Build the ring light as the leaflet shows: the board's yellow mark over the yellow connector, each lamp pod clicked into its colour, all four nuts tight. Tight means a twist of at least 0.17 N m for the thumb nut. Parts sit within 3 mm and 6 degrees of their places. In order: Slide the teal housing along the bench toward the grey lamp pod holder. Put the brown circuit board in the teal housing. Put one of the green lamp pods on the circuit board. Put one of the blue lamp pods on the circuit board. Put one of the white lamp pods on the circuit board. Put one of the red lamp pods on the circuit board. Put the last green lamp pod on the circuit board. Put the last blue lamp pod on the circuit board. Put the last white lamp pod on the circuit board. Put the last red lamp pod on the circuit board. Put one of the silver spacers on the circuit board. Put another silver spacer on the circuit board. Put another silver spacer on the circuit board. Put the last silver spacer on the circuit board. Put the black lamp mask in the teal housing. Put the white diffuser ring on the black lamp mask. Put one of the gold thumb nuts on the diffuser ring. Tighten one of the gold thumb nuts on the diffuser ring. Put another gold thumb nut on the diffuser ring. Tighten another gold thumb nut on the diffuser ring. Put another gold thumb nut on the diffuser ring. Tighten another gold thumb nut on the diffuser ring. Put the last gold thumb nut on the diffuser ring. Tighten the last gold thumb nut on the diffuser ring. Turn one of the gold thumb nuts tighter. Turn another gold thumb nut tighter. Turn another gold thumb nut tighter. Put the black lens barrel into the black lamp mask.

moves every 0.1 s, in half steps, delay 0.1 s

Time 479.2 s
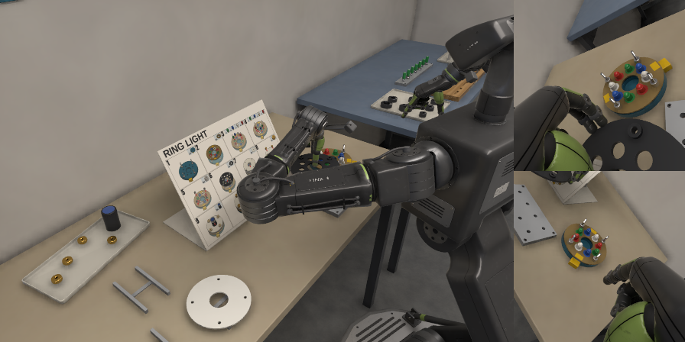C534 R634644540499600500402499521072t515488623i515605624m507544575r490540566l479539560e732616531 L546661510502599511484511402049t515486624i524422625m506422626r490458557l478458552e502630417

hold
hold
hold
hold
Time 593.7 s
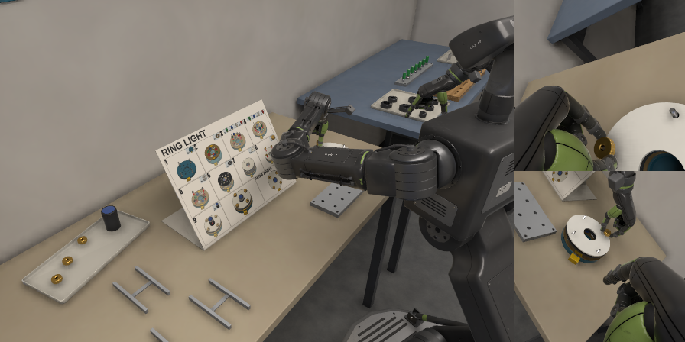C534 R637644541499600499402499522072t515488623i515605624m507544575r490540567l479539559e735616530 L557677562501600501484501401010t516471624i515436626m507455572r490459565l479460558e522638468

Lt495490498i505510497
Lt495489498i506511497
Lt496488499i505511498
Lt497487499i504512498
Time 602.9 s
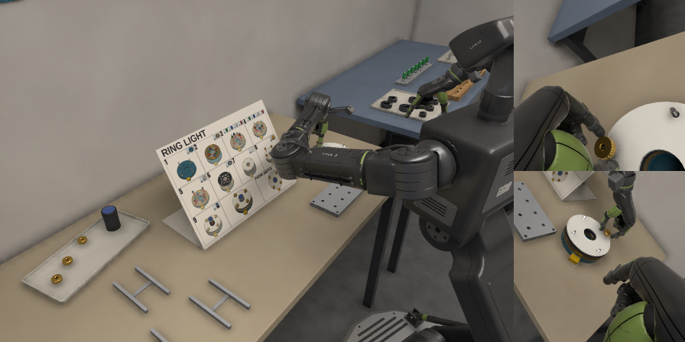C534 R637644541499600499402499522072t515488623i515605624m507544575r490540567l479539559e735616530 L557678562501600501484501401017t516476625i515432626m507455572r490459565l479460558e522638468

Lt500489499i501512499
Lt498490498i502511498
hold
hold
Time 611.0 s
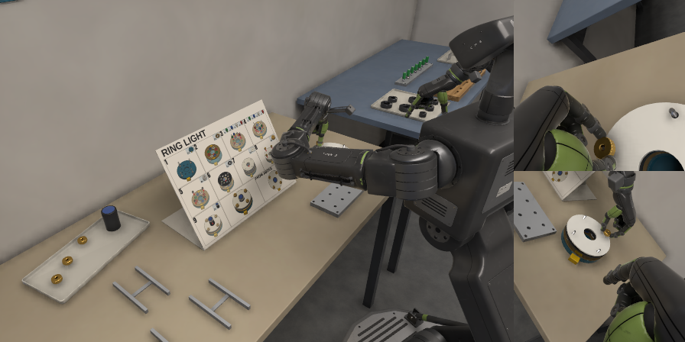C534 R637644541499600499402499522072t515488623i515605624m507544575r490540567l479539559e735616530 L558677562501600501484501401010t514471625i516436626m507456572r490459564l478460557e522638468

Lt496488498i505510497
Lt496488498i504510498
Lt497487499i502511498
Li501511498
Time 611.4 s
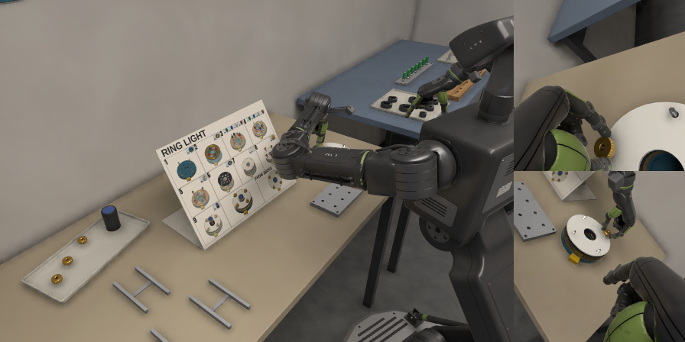C534 R637644541499600499402499522072t515488623i515605624m507544575r490540567l479539559e735616530 L557678562501600501484501401007t507469625i524439625m507456572r490459564l478460557e522638468

Lt496496500i503502500
Lt496499499i504499499
Lt495501499i504497499
Lt498503500i502496500
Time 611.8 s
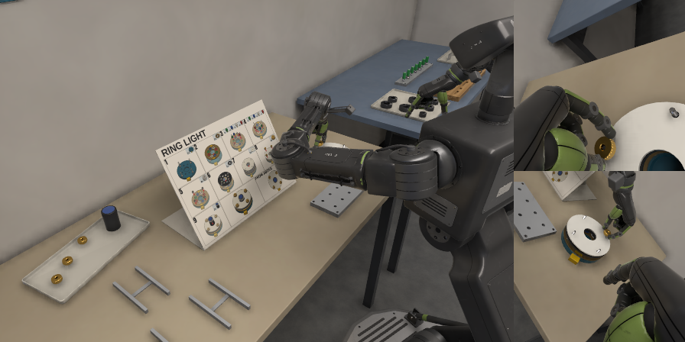C534 R637644541499600499402499522072t515488623i515605624m507544575r490540567l479539559e735616530 L557677562501600501484501401003t501466625i529441625m507456572r490459564l478460557e522638468

Lt504506500i497494501
Lt511508500i490493500
Lt514507500i486494500
Lt511503500i489498500
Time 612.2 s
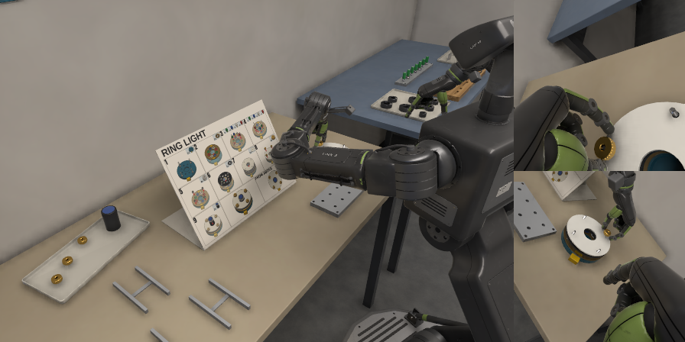C534 R637644541499600499402499522072t515488623i515605624m507544575r490540567l479539559e735616530 L557678562501600501484501401011t504471625i526435626m507456572r490459564l478460557e522638468

Lt506496499i494504499
Lt503491498i499509498
Lt502488498i501511498
Lt499490498
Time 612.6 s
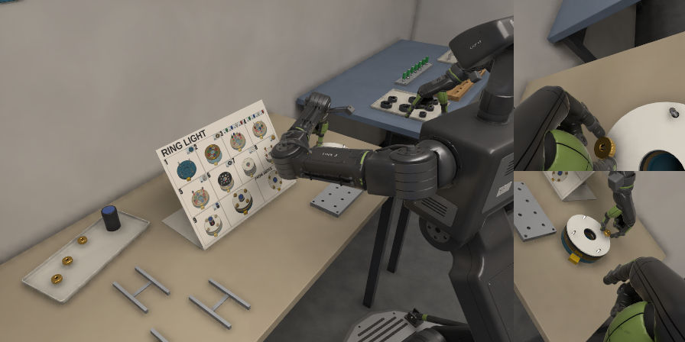C534 R637644541499600499402499522072t515488623i515605624m507544575r490540567l479539559e735616530 L557678562501600501484501401011t515472624i515435625m507456572r490459564l478460557e522638468

Lt498491498i502509498
Lt497491498i503509498
Lt497490498i504509498
Lt496489498i505510498
Lt496488498i505510497
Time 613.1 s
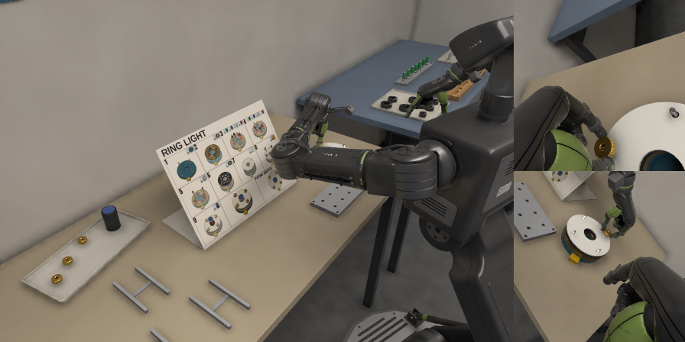C534 R637644541499600499402499522072t515488623i515605624m507544575r490540567l479539559e735616530 L557678562501600501484501401009t512471625i518437625m507456572r490459564l478460557e522638468

Lt497487498i504511497
Lt498487499i502511498
hold
Lt496498500i502500500
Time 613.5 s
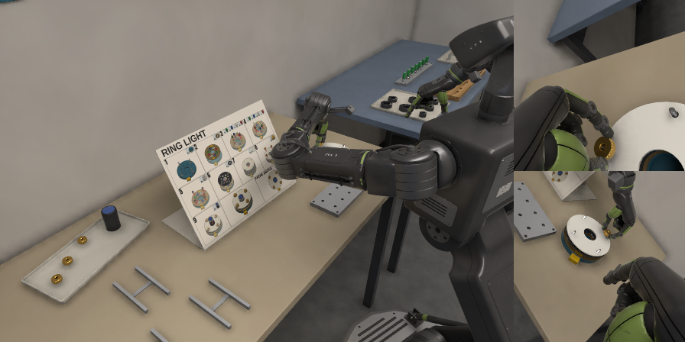C534 R637644541499600499402499522072t515488623i515605624m507544575r490540567l479539559e735616530 L557678562501600501484501401004t504467625i526441625m507456572r490459564l478460557e522638468

Lt495500500i504497500
Lt496501499i504496500
Lt501504499i499494500
Lt508507500i492493500
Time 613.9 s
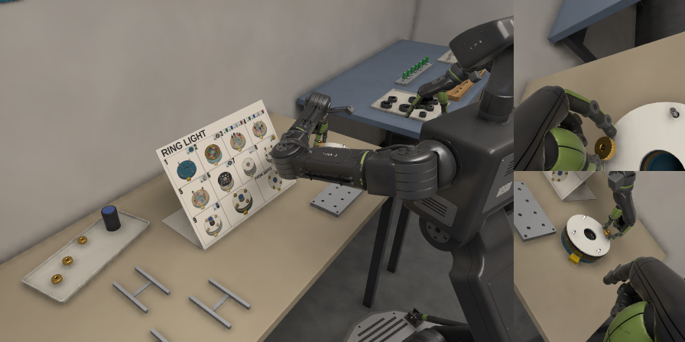C534 R637644541499600499402499522072t515488623i515605624m507544575r490540567l479539559e735616530 L557678562501600501484501401004t499467625i531440625m507456572r490459564l478460557e522638468

Lt514508500i487493500
Lt513506500i487496500
Lt509500499i493501499
Lt504493499i498507499
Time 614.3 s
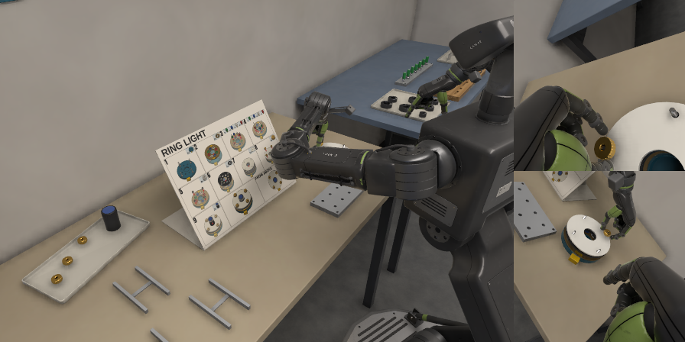C534 R637644541499600499402499522072t515488623i515605624m507544575r490540567l479539559e735616530 L557678562501600501484501401015t512474625i518432626m507456572r490459564l478460557e522638468

Lt502489498i501511498
Lt499490499i501510499
Lt498491498i501509498
Lt497491498i502509498
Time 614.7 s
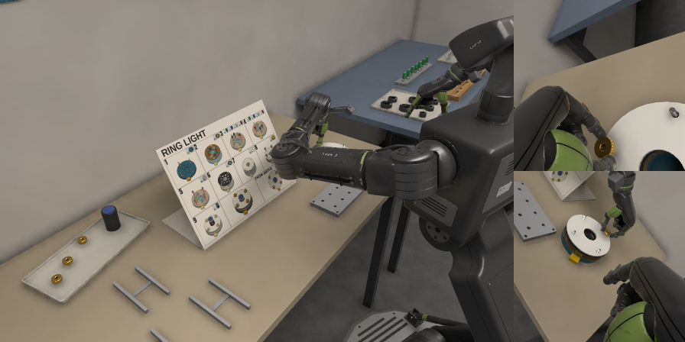C534 R637644541499600499402499522072t515488623i515605624m507544575r490540567l479539559e735616530 L557678562501600501484501401010t515471624i516436625m507456572r490459564l478460557e522638468

Lt497490498i504509498
Lt496489498i505510498
Lt496488498i505510497
Lt496487498i503511497
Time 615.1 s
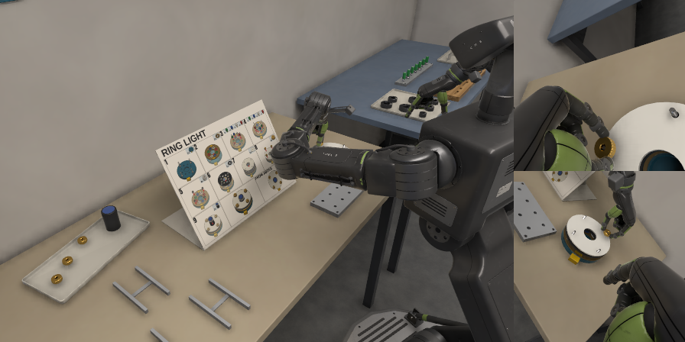C534 R637644541499600499402499522072t515488623i515605624m507544575r490540567l479539559e735616530 L557677562501600501484501401008t510470625i521437626m507456572r490459564l478460557e522638468

Li502511497
Lt499487499i501510498
Lt496496500i503501500
Lt495499499i504498500
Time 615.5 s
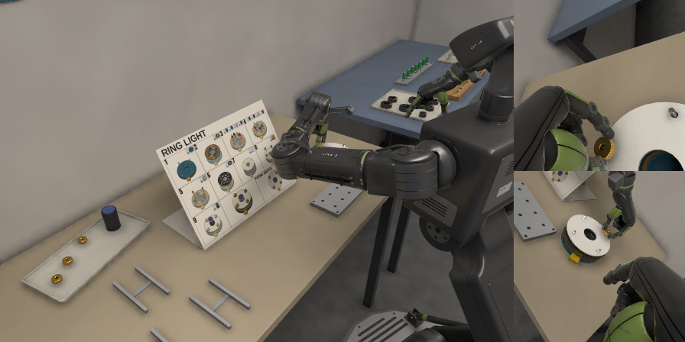C534 R637644541499600499402499522072t515488623i515605624m507544575r490540567l479539559e735616530 L557677562501600501484501401003t503467625i527442625m507456572r490459564l478460557e522638468

L498500499t496501499i505497500
Lt499503499i502496500
Lt505507500i495493500
Lt512508500i489492500
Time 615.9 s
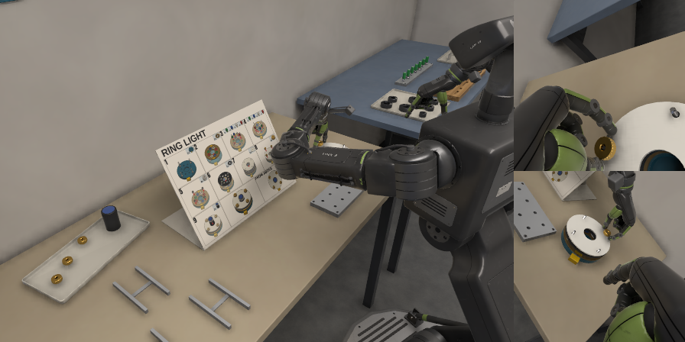C534 R637645541499600499402499522072t515488623i515605624m507544575r490540567l479539559e735616530 L557678562501600501484501401006t499468624i531438625m507456572r490459564l478460557e522638468

Lt514506500i486494500
Lt511501500i490499500
Lt505495499i495505499
Lt502490499i499511499
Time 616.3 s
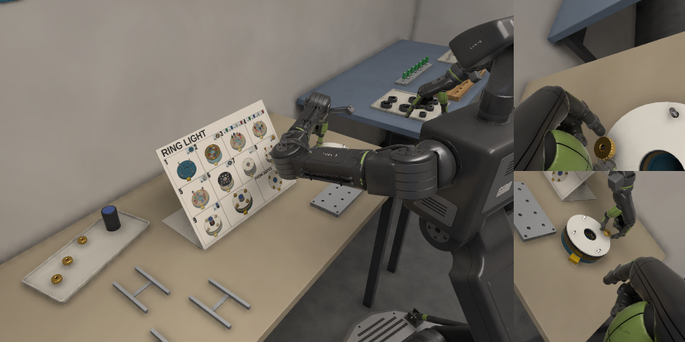C534 R637644541499600499402499522072t515488623i515605624m507544575r490540567l479539559e735616530 L557678562501600501484501401015t514474624i516432625m507456572r490459564l478460557e522638468

Lt501489498i501511498
Lt499491498i502509498
Lt498491498
Lt497491498i504509498
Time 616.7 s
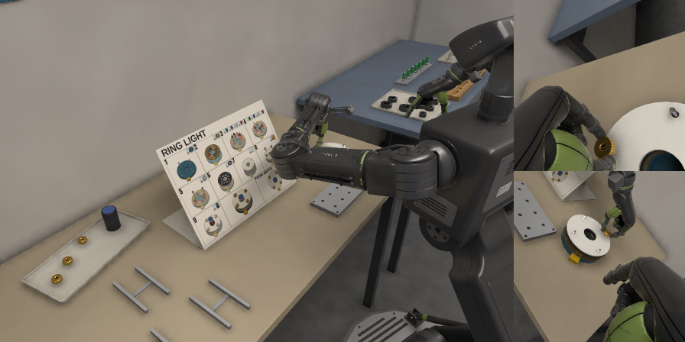C534 R637644541499600499402499522072t515488623i515605624m507544575r490540567l479539559e735616530 L557678562501600501484501401009t515470624i516436625m507456572r490459564l478460557e522638468

Lt496490498i504509498
Lt496489498i505510497
Lt496488498i504510497
Lt497487499i503511498
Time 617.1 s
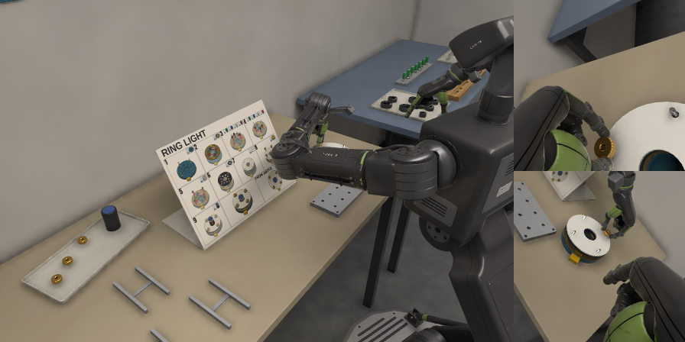C534 R637644541499600499402499522072t515488623i515605624m507544575r490540567l479539559e735616530 L557678562501600501484501401008t508469624i522438625m507456572r490459564l478460557e522638468

Lt499487499i502511498
hold
Lt496498500i503500500
Lt495501500i504497500
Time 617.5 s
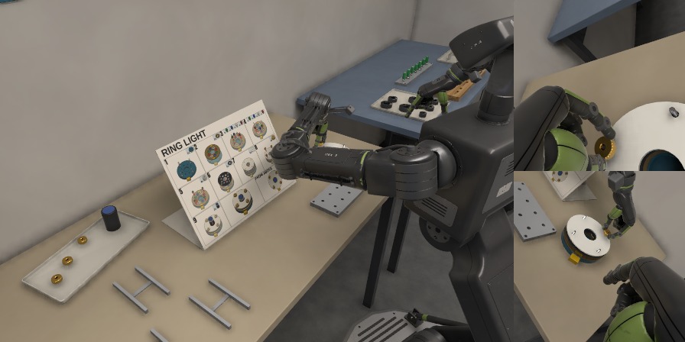C534 R637644541499600499402499522072t515488623i515605624m507544575r490540567l479539559e735616530 L557678562501600501484501401002t502466625i528442625m507456572r490459564l478460557e522638468

Lt497502499i503496500
Lt503505499i498494500
Lt510508500i491492500
Lt514508500i487493500
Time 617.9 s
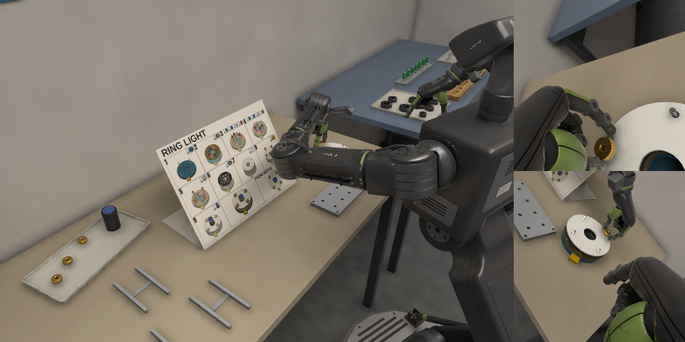C534 R637644541499600499402499522072t515488623i515605624m507544575r490540567l479539559e735616530 L557678562501600501484501401007t501469624i529437625m507456572r490459564l478460557e522638468

Lt512504500i488497500
Lt507498499i493503499
Lt503492499i498508499
Lt502489498i501511498
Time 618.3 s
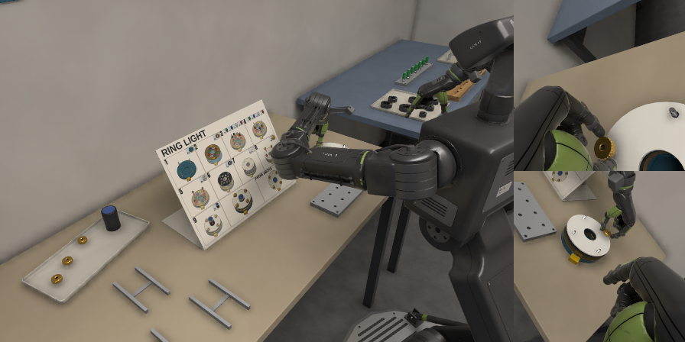C534 R637644541499600499402499522072t515488623i515605624m507544575r490540567l479539559e735616530 L557678562501600501484501401013t514473624i515434625m507456572r490459564l478460557e522638468

Lt499490498i502510498
Lt498491498
Lt497491498i503509498
Lt497490498i504509498
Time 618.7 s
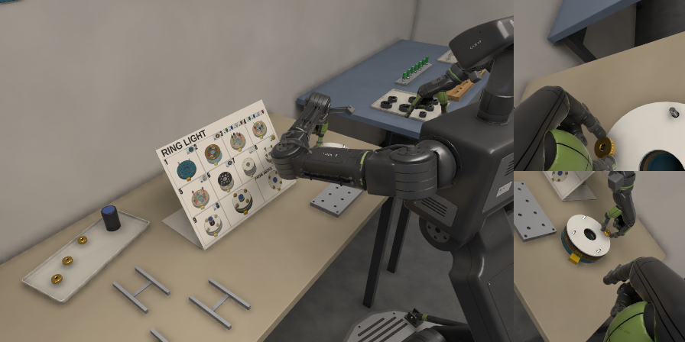C534 R637644541499600499402499522072t515488623i515605624m507544575r490540567l479539559e735616530 L557678562501600501484501401010t514471624i516436625m507456572r490459564l478460557e522638468

Lt496489498i504510497
Lt496488498i504510497
Lt497488499i504511498
Lt499487499i503511498
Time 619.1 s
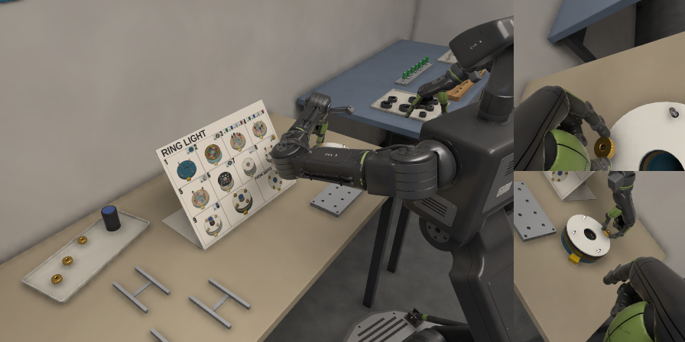C534 R637644541499600499402499522072t515488623i515605624m507544575r490540567l479539559e735616530 L557678562501600501484501401007t507469624i523438625m507456572r490459564l478460557e522638468

Lt500487499
Lt497497500i503501500
Lt496500499i504498500
Lt496502499i504497500
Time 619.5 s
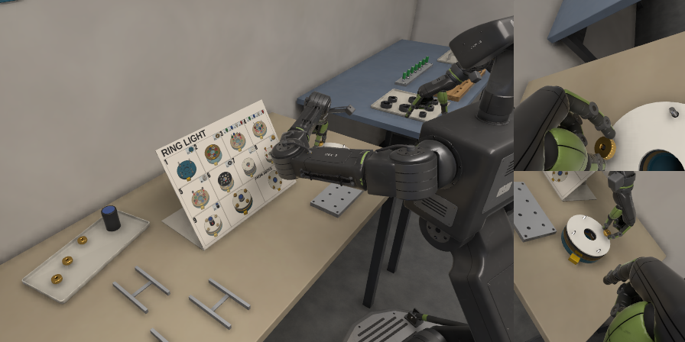C534 R637644541499600499402499522072t515488623i515605624m507544575r490540567l479539559e735616530 L557678562501600501484501401002t501466625i528441626m507456572r490459564l478460557e522638468

Lt500504500i500495500
Lt507507500i494493500
Lt513508500i488493500
Lt514506500i487495500
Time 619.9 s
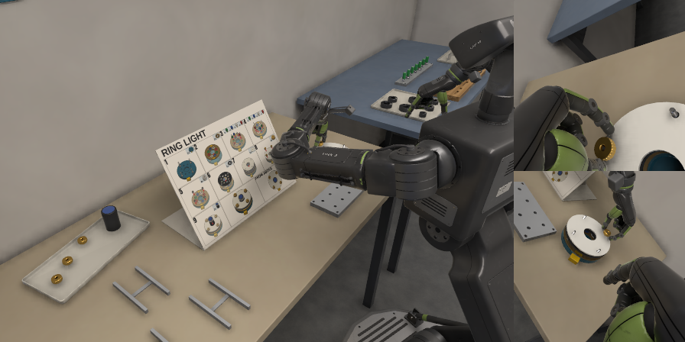C534 R637644541499600499402499522072t515488623i515605624m507544575r490540567l479539559e735616530 L557678562501600501484501401012t506472625i524434626m507456572r490459564l478460557e522638468

Lt509501499i491500499
Lt504494499i496506499
Lt502489498i500511498
Lt499489498i501511498
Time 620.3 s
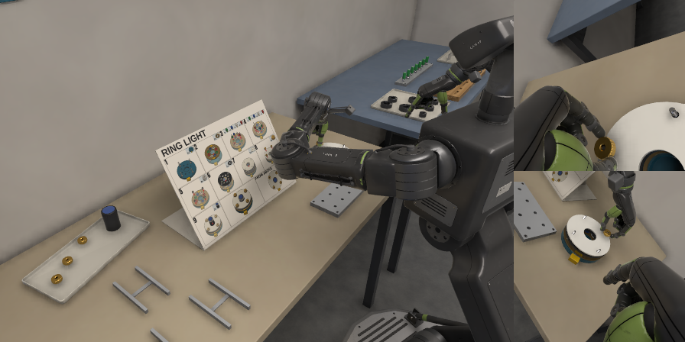C534 R637644541499600499402499522072t515488623i515605624m507544575r490540567l479539559e735616530 L557678562501600501484501401011t515472624i515435625m507456572r490459564l478460557e522638468

L499498497
Lt498491498i503509498
Lt497490498i504509498
Lt496489498i505510498
Lt495489499i504510498
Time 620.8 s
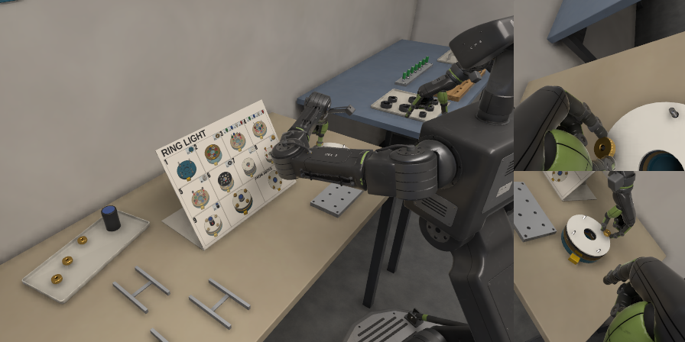C534 R637644541499600499402499522072t515488623i515605624m507544575r490540567l479539559e735616530 L557678562501600501484501401009t512470624i519437625m507456572r490459564l478460557e522638468

Lt496488499i504511498
Lt497487498i503511497
Lt499487498i501511497
Lt497496500i503502500
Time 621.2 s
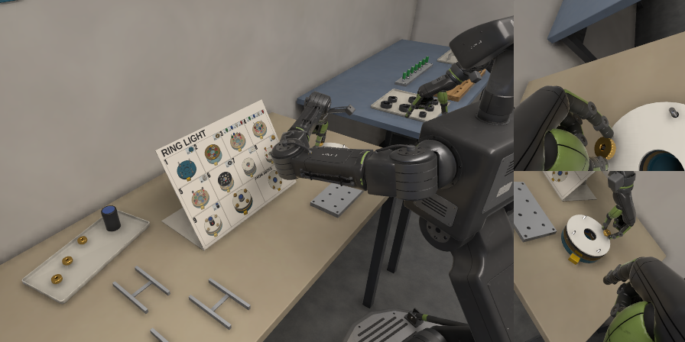C534 R637644541499600499402499522072t515488623i515605624m507544575r490540567l479539559e735616530 L557678562501600501484501401004t504467625i526441625m507456572r490459564l478460557e522638468

Lt496499500i503499500
Lt495501500i504497500
Lt498503500i502496500
Lt504506500i497494500
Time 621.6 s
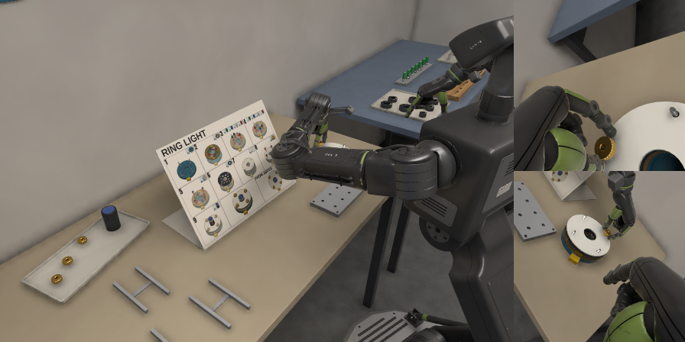C534 R637644541499600499402499522072t515488623i515605624m507544575r490540567l479539559e735616530 L557678562501600501484501401004t498467625i530440625m507456572r490459564l478460557e522638468

Lt511507500i490493500
Lt514507499i486494500
Lt511503499i489498500
Lt507497499i495504499
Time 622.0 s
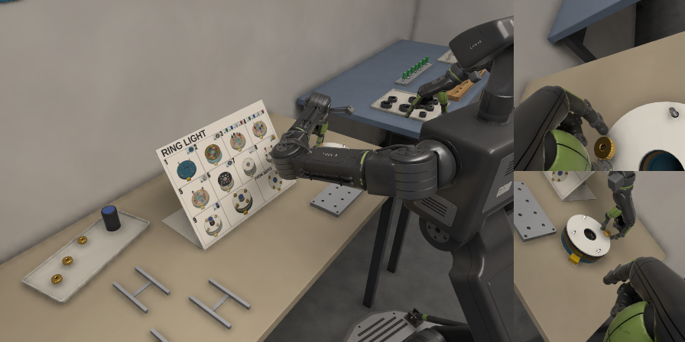C534 R637644541499600499402499522072t515488623i515605624m507544575r490540567l479539559e735616530 L557678562501600501484501401015t511474625i519432626m507456572r490459564l478460557e522638468

Lt503491499i499509499
Lt502489498i501511498
Lt499491498i501509498
Lt498491498i502509498
Lt497491498i503509498
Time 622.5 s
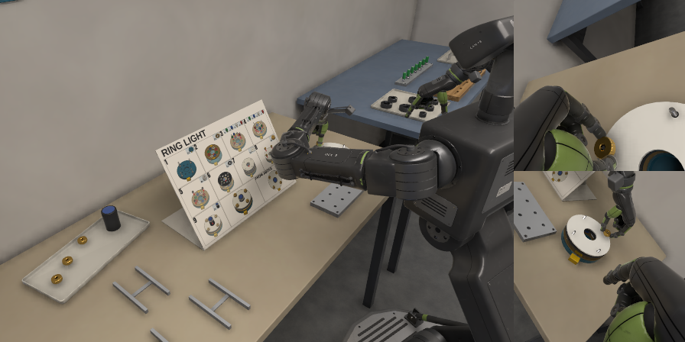C534 R637644541499600499402499522072t515488623i515605624m507544575r490540567l479539559e735616530 L557678562501600501484501401010t515471624i516436625m507456572r490459564l478460557e522638468

Lt496490498i504509498
Lt496489498i505510497
Lt496488498i505510497
Lt496487499i503511498
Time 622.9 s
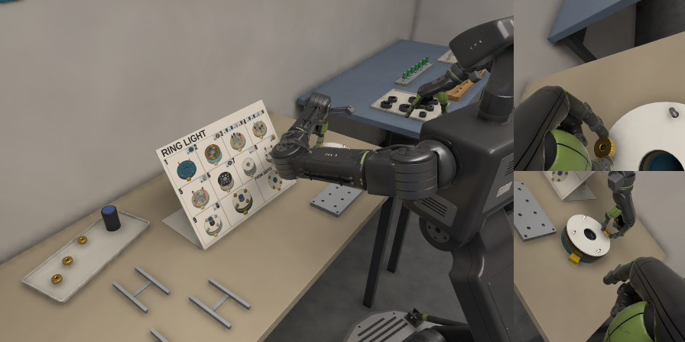C534 R637644541499600499402499522072t515488623i515605624m507544575r490540567l479539559e735616530 L557678562501600501484501401009t510470624i521437625m507456572r490459564l478460557e522638468

Lt498487499i501511498
Li500510498
Lt496497500i503500500
Lt495500500i505497500
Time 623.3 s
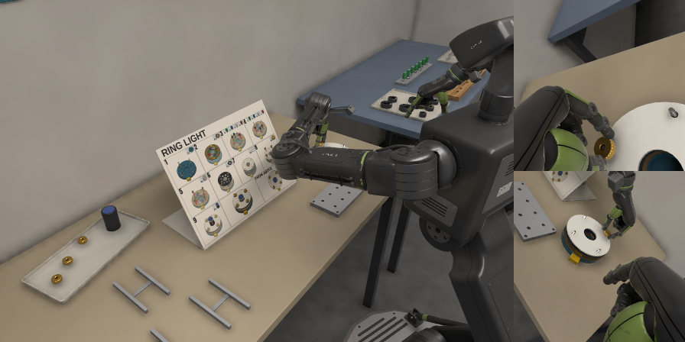C534 R637644541499600499402499522072t515488623i515605624m507544575r490540567l479539559e735616530 L557678562501600501484501401003t503467625i527442626m507456572r490459564l478460557e522638468

Lt496501499i504496500
Lt501504499i499495500
Lt508507500i492493500
Lt514508500i487493500
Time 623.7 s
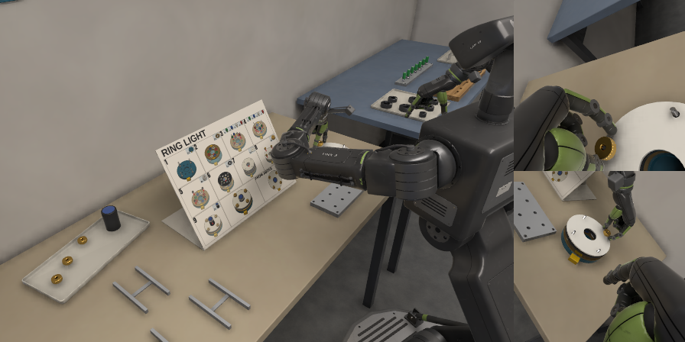C534 R637645541499600499402499522072t515488623i515605624m507544575r490540567l479539559e735616530 L557678562501600501484501401005t499467625i531438626m507456572r490459564l478460557e522638468

Lt513506500i487495500
Lt508500499i492501499
Lt504493499i498508499
Lt502489498i501512498
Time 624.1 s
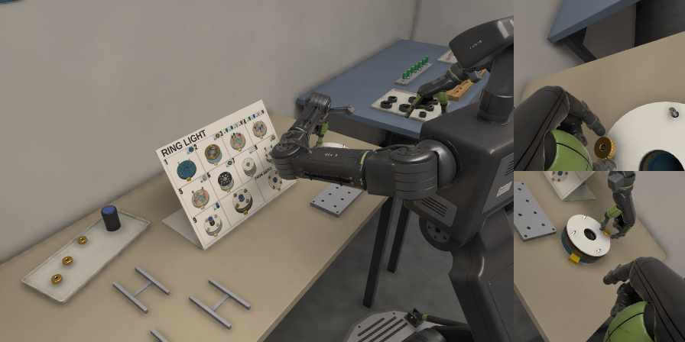C534 R637644541499600499402499522072t515488623i515605624m507544575r490540567l479539559e735616530 L557678562501600501484501401015t514474625i516431625m507456572r490459564l478460557e522638468

L499498497t499490498i501510498
Li501509498
Lt498491498i503509498
Lt497490498i504509498
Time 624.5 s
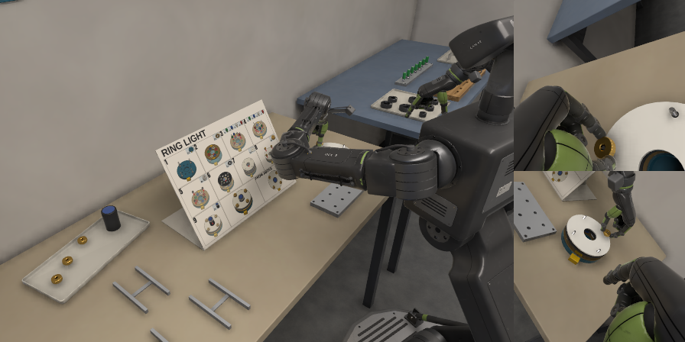C534 R637644541499600499402499522072t515488623i515605624m507544575r490540567l479539559e735616530 L557678562501600501484501401010t514471624i516436625m507456572r490459564l478460557e522638468

Lt496489498i505510497
Lt496488498i504510497
Lt497488498i504511497
Lt498487499
